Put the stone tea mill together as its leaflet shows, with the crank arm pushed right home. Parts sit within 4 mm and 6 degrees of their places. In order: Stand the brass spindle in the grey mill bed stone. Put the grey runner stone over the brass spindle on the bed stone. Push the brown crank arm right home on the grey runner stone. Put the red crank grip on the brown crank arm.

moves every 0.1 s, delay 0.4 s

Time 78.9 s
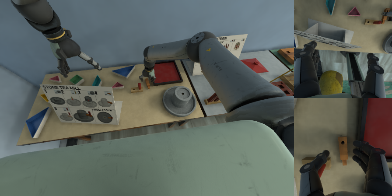C562 R501674392496599517597500523059t500455645i523532647m500532647r477532646e548560335 L424590341501600500599499513126t500576645i523426647m500426647r477426647e382504280

R501508499t500501500i500499500m500499500r500499500e496514497
R501508499t500503500e496516497
R502507499t500504500i500499500m500499500r500499500
R502509499t500511498i500495499m500495499r500496499
R502510499t500516496i500492498m500492498r500493499
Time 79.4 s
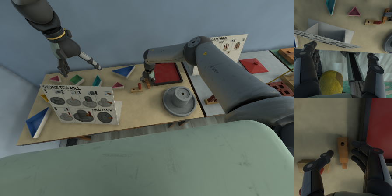C562 R501679393496598517597500523044t500466645i523528646m500528646r477528646e546565334 L424590341501600500599499513126t500576645i523426647m500426647r477426647e382504280

R504507499t500500501i500502500m500502500r500505501
Rm500504501r500509502
Rr500512502
R504499499500500500500i500502501m500504501r500511502
Rt500498500m500504501r500511502
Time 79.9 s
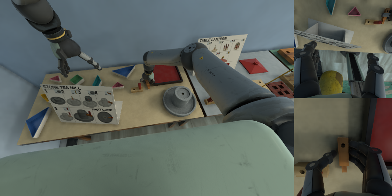C562 R501683393496599516597500523028t500477643i523523645m500523645r477520645e544568334 L424590341501600500599499513126t500576645i523426647m500426647r477426647e382504281

Rm500502500r500511501
R504500500t500503500i500498500m500498500r500503501
R505500500t500507500i500495500m500494500r500496501
Rt500510500i500492500m500491500r500492501
Rt500506500i500490500m500489500r500496500
Rt500506500i500495500m500495500r500495500
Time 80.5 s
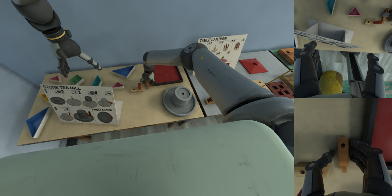C562 R500683392496599516597500523041t500470645i523528647m500529647r477526646e544568334 L424590341501600500599499513126t500576645i523426647m500426647r477426647e382504280

Rt500505500i500495500m500495500r500495500
Rt500506498i500498499m500498499r500498499
Rt500514495i500494498m500494498r500495498
Rt500521491i500490496m500490496r500491497
R502500499t500519492
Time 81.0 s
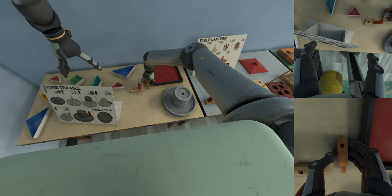C562 R501683393497599516597500523024t500478645i523520647m500519647r477519646e544568334 L424590341501600500599499513126t500576645i523426647m500426647r477426647e382504280

Ri500489496m500489496r500490497
hold
Rt500519492
hold
hold
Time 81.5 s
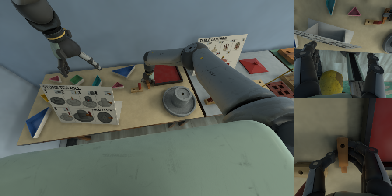C562 R501683393496599516597500523020t500480645i523519646m500519646r477518646e545568334 L424590341501600500599499513126t500576645i523426647m500426647r477426647e382504280

hold
R501499499
R501496499
R501492499
R501485499
R501479498
R501471499
R501468499
R501472499
R501479498
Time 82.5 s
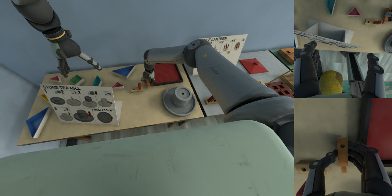C562 R501677392496599517597500523020t500480645i523519646m500519646r477518646e547563335 L424590341501600500599499513126t500576645i523426647m500426647r477426647e382504280

R501489499
R501496499
hold
hold
hold
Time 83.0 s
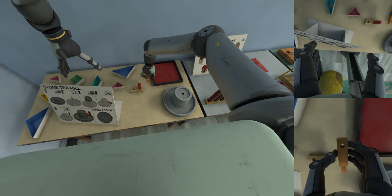C562 R502665393496599517597500523020t500480645i523519646m500519646r477518646e551555336 L424590341501600500599499513126t500576645i523426647m500426647r477426647e382504280

R510492491500505500500
R520485484500510500500
R528479479500515500500
R532477475500517500500
R533475474500518500500
R533476474499518500500
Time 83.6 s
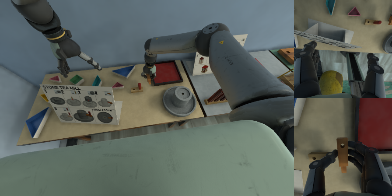C562 R506662389498599517599500515020t500480645i523519646m500519646r477518646e558552336 L424590341501600500599499513126t500576645i523426647m500426647r477426647e382504280

R532477475499518500500
R533478476499518500500
R535481477499518500500
R537484479499517499500
R539488481499518499500
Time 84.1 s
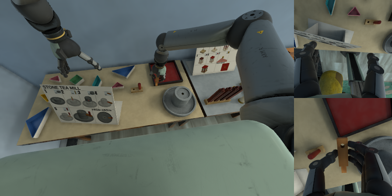C562 R523649376503598517598500481020t500480645i523519646m500519646r477518646e579544333 L424590341501600500599499513126t500576645i523426647m500426647r477426647e382504280

R541492484499518500500
R543497486499518500500e529498484
R544499488499518500500e528499483
R544499489500518500500e528500481
R544499488500518500500
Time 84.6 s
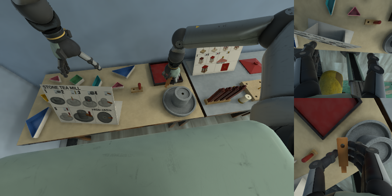C562 R544641365508599514586500449020t500480645i523519646m500519646r477518646e598540325 L424590341501600500599499513126t500576645i523426647m500426647r477426647e382504280

R544499488499518500500
R544499488499517499500
R544500489500517499500
R543500489500518500500
R544499488500518500500
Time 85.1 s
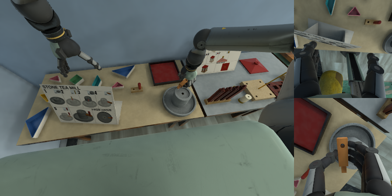C562 R565641359512599511566500425020t500480645i523519646m500519646r477518646e611540316 L423590341501600500599499513126t500576645i523426647m500426647r477426647e382503280

R542501488500518500500
R536511490499516499500
R527521492499513499500e505507494
R514528495500510500500e500505500
R503530497501506500500
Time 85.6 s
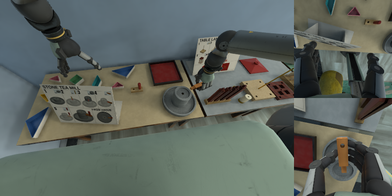C562 R592641352515599505534500406020t500480645i523519646m500519646r477518646e627543299 L423590341500600500599500513126t500576645i523426647m500426647r477426647e381503280

R498526498500503499500
R496520498
R497511499501501500500
hold
hold
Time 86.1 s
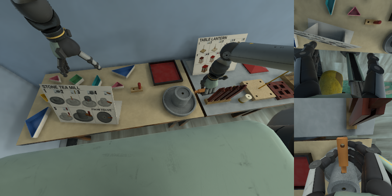C562 R599654350516599502519499402020t500480645i523519646m500519646r477518646e628546298 L423589341500600500599500513126t500576645i523426647m500426647r477426647e381503280

hold
hold
hold
hold
hold
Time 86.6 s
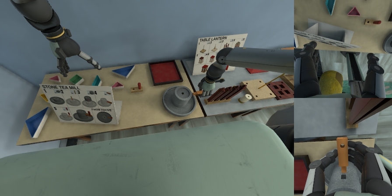C562 R599659350516599502517499402020t500480645i523519646m500519646r477518646e626548300 L423589341500600500599500513126t500576645i523426647m500426647r477426647e381503280

R498498499
hold
R499499499
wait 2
R496499499
R492499499499499501500
R490499499
R490499499
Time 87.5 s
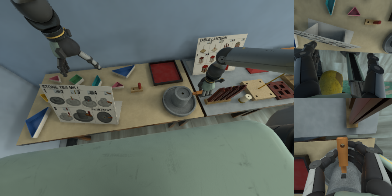C562 R598659350516599502517499402020t500480645i523519646m500519646r477518646e626548300 L423589341500600500599500513126t500576645i523426647m500426647r477426647e382503280

R492499498
R493499498
R493499498
R492499497
R491499497
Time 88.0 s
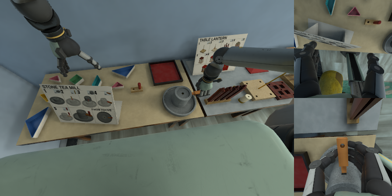C562 R594659350515599501518498402020t500480645i523519646m500519646r477518646e625548302 L423589341500600500599500513126t500576645i523426647m500426647r477426647e382503280

R490499497
R490499497
R491499497
R492499498
R494499498
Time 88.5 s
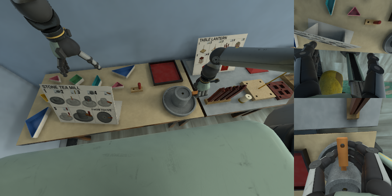C562 R590659349516599501518499402020t500480645i523519646m500519646r477518646e623549304 L423589341500600500599500513126t500576645i523426647m500426647r477426647e381503280

R496499498
hold
hold
hold
Rt500516493i500494498r500495499
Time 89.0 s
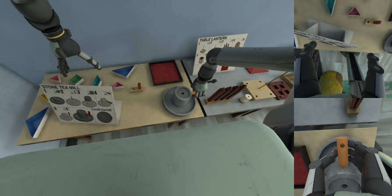C562 R586659349516599501518499402020t500480645i523519646m500518646r477518646e622549306 L423589341500600500599500513126t500576645i523426647m500426647r477426647e381503280

Rt500509498i500503502m500498500r500502501
Rt500486506i500534505m500518505r500529506
Rt500461506i500561496m500542504r500567495
Rt500450501i500571483m500544500r500573484
Rt500457496i500550479m500533496r500547483
Rm500521495r500521488
Rt500486495i500511491r500511492
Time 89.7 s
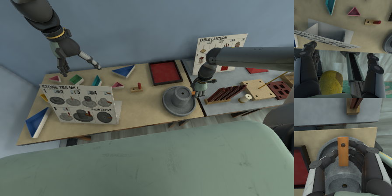C562 R586659349515599501518499402025t500480646i523528650m500523648r477525649e622549306 L423589341500600500599500513126t500576645i523426647m500426647r477426647e381503280

Rt500492496m500506498r500509493
R500496499t500498498m500500499
R500485499t500503499m500495500
R499473499t500507500m500492500
R492465499500499499500t500509500m500490500
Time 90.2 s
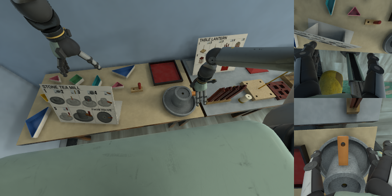C562 R586659349515599501518498402126t500428646i523600631m500573647r477599633e622549306 L423589341500600500599500513126t500576645i523426647m500426647r477426647e382503280

R482463500500496499500t500510500m500490500
R466475502501492498500t500509500m500490500e480481521
R452489504502489497500t500507500m500489500e465480534
R446497505502488497500t500506499m500489499e457487537
R444501504502487497500t500506499m500489499
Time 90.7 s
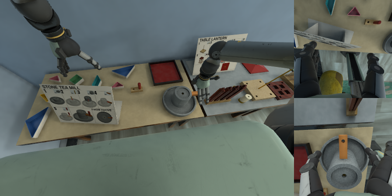C562 R585649349516599502519499402115t500432645i523602629m500565647r477602629e623545305 L423589341500600500599500513126t500576645i523426647m500426647r477426647e381503280

R445500504502487498500t500507500m500490500e450493532
R445500503502487498500t500508500m500489501e447488529
R447500503502487497500t500509500m500489501e445493525
R446500504503487497500t500509500m500490500e445499521
R446501505503488498500t500509500m500495500e448501516
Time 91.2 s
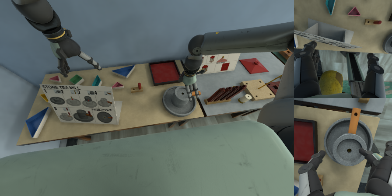C562 R561643352520598508538500408087t500443645i523602629m500548646r477603629e606538320 L423590341500600500599500513126t500576645i523426647m500426647r477426647e382503280

R445501504502487498500t500509500m500496500
R446501503502487498500t500509500m500498500e443499508
R447500504503487498500t500509500e441493503
R447500504503487498500t500502500m500494499e443496499
R447501504502487497500t500508498i500497503m500484496r500497502
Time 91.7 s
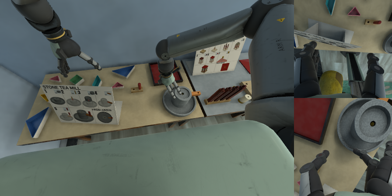C562 R530644355521596518560502420062t500454645i523602629m500534647r477603629e576535333 L424590341500600500599500513126t500576645i523426647m500426647r477426647e382504280

R448503506502487498500t500503500i500501500m500501500r500500499
R452507509503487498500r500501499
R464518515503489498500
R477527519502491499500e477529496
R491526519502493500500m500501500e488524498
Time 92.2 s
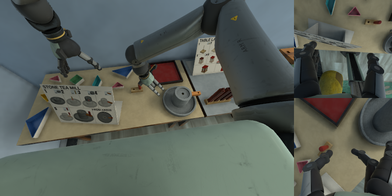C562 R497645359521594527580500439041t500465645i523601630m500524645r477601631e540535334 L424590341501600500599499513126t500576645i523426647m500426647r477426647e382503280

R501520514e494516499
R504510507e499508500
Re500503500
R501499499501499500500
R501498499
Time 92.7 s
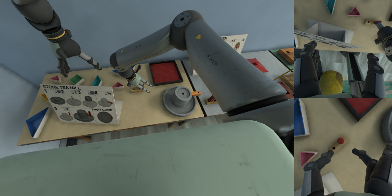C562 R483656368519592534589499454048t500466645i523603629m500532647r477603629e527546331 L424590341501600500599499513126t500576645i523426647m500426647r477426647e383503280

hold
hold
hold
hold
hold
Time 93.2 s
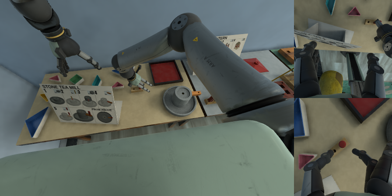C562 R483656370518592535589500455048t500466645i523603629m500532647r477603629e527545331 L424589341501600500599499513126t500576645i523426647m500426647r477426647e382503280

hold
R502499499
R503500498
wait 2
R501499499
hold
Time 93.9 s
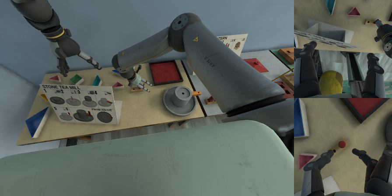C562 R483656369518592535589500455048t500466645i523603629m500532647r477603629e527545331 L424589341501600500599499513126t500576645i523426647m500426647r477426647e382503280

R501502501e502508501
R502509505e504517502 Le501498503
R504514508e505521501
R505516508500500501500e500516500
R504515506e499513499
R503513505e500515499
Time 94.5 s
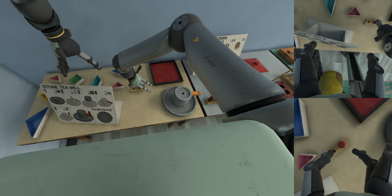C562 R484658370518592535589499455048t500466645i523603629m500532647r477603629e529549332 L424590341501600500599499513126t500576645i523426647m500426647r477426647e382503280

R503509503e500512499
R503503501e500508500
Re500503500
hold
hold
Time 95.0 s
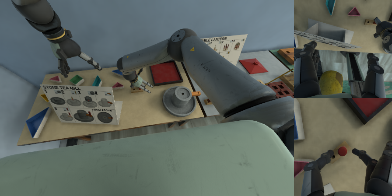C562 R485667374518592534589500455048t500466645i523603629m500532647r477603629e529557332 L424590341501600500599499513126t500576645i523426647m500426647r477426647e382503280

hold
R500500498t500502500m500498500
R501501498t500506500m500495500
R501501499m500495500
Rt500506500m500495500
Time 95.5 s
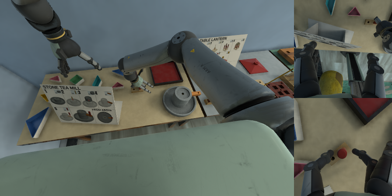C562 R485668374517592535589500455048t500466645i523603629m500532647r477603629e530557332 L424590341501600500599499513126t500576645i523426647m500426647r477426647e382503280

Rt500506500m500495500
Rt500506500m500495500
Rt500506500m500495500
Rt500506500m500495500
Rt500506500m500495500
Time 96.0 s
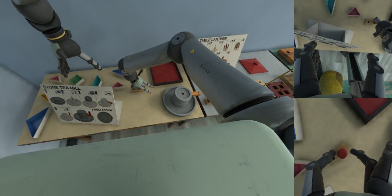C562 R485668374517592535589500455037t500472645i523603629m500526647r477603629e530558332 L424590341501600500599499513126t500576645i523426647m500426647r477426647e382503280

Rt500506500m500495500
Rt500503499m500497499
Rt500506497i500497502m500490496r500497503
Rt500510495i500494505m500483493r500494505
R502498499t500512495i500494505m500481492r500494505
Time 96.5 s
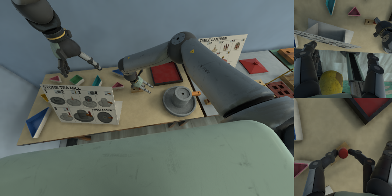C562 R485668374517592535589500455023t500480646i523603629m500520647r477603629e530558332 L424590341501600500599499513126t500576645i523426647m500426647r477426647e382503280

R501493499i500494505m500482493r500494505
R501487499i500494505r500494505
R501482499i500493505r500494505
R501479499i500493504r500494504
R501473499i500494504r500496503
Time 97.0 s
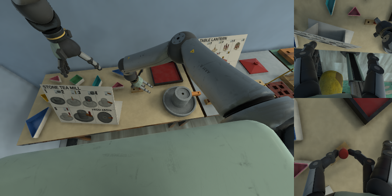C562 R485667374517592535589500455020t500481645i523596634m500519646r477597634e530557332 L424590341501600500599499513126t500576645i523426647m500426647r477426647e382503280

R502469499i500493504r500497502
R501472499i500493504r500497502
R501480499i500495503r500499501
R501490499i500496502r500499500
hold
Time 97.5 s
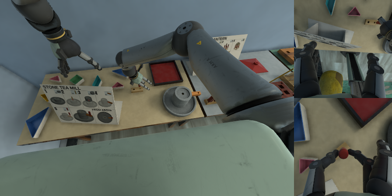C562 R485655374517592535589500455020t500481645i523587641m500519646r477590640e533548333 L424590341501600500599499513126t500576645i523426647m500426647r477426647e382503280

hold
hold
Ri500498500r500505497
R501491499
R501478499
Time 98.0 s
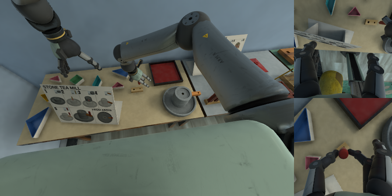C562 R485650374517592535589500455020t500481645i523580644m500519646r477584643e534545333 L424590341501600500599499513126t500576645i523426647m500426647r477426647e382503280

R502471499
R501471498e502479498
R501480498e497483497
R501491499
R501498499
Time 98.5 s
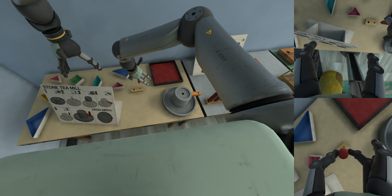C562 R485644374517592535589500455020t500481645i523578645m500519646r477588641e534542333 L424590341501600500599499513126t500576645i523426647m500426647r477426647e382503280

hold
hold
B500496495
B501485482
B502471464
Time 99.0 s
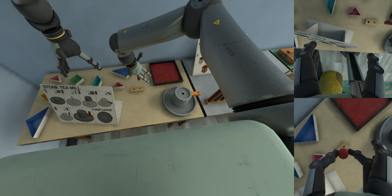C562 R485637374517592535589500455020t500481645i523578644m500519646r477588641e535535333 L424590341501600500599499513126t500576645i523426647m500426647r477426647e382503280

B502459450
R510500502500500501500 B501453442
B501454443
B501461451
B501473466
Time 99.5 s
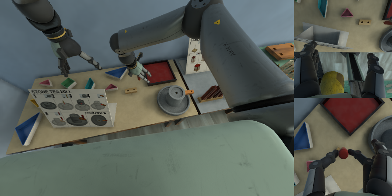C562 R487637374518592535589500454020t500481645i523578644m500519646r477588641e539535334 L426590341501600500599499513126t500576645i523426647m500426647r477426647e386503282

B500489485
hold
hold
hold
hold
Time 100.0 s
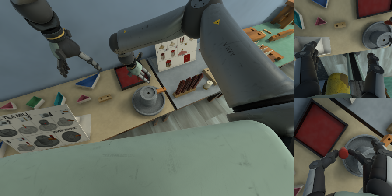C562 R483636373517592535589501455020t500481645i523578644m500519646r477588641e531535332 L422589340500600500599500513126t500576645i523426647m500426647r477426647e378503279

hold
hold
hold
hold
hold
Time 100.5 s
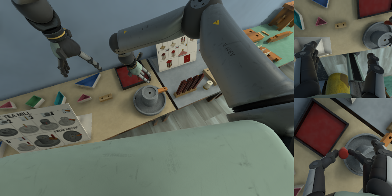C562 R486637374518592535589500455020t500481645i523578644m500519646r477588641e535535333 L424590341501600500599499513126t500576645i523426647m500426647r477426647e383503280

R503497496500505500500
R507495492499510500500e492495497
R509493489499514500500e488490495
R509491488499517499500e490491495
R511492487499517499500e491490495
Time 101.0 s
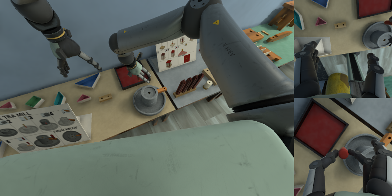C562 R485636374518592535589500454020t500481645i523578644m500519646r477588641e535535333 L424590341501600500599499513126t500576645i523426647m500426647r477426647e383503280

R516492487499517499500e496488496
R528494487499517499500e505483497
R539495488499517500500e516482500
R548497489499515500500e529488504
R551498490498512500500e537494506
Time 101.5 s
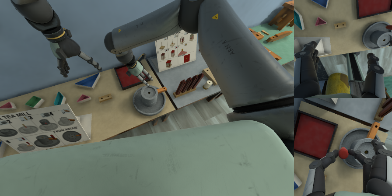C562 R491632367529592526570498428020t500481645i523578644m500519646r477588641e531529330 L424590341501600500599499513126t500576645i523426647m500426647r477426647e382503280

R551499490498510500500e539496505
R550500491499510500500
R543507492500509499500
R534514493499507499500
R520517496
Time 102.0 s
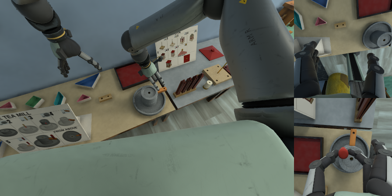C562 R513631362534593516550497413020t500481645i523578644m500519646r477588641e543522331 L424590341501600500599499513126t500576645i523426647m500426647r477426647e382503280

R507516498500501500500
R501509499
R500502499
hold
hold
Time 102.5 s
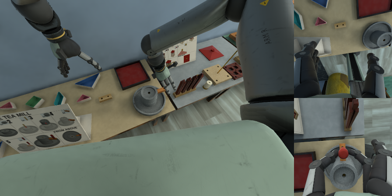C562 R530638358536593511539496408020t500481645i523578644m500519646r477588641e559524333 L423590341501600500599499513126t500576645i523426647m500426647r477426647e382503280

hold
hold
hold
hold
R501500500
R503501501500500501500
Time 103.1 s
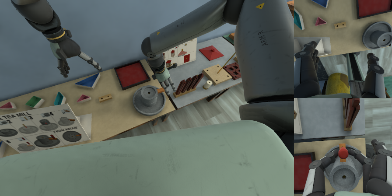C562 R530639358536593511539496408020t500481645i523578644m500519646r477588641e559526333 L424590341501600500599499513126t500576645i523426647m500426647r477426647e382503280

R504501501
R504500501
hold
R501500500
hold
hold
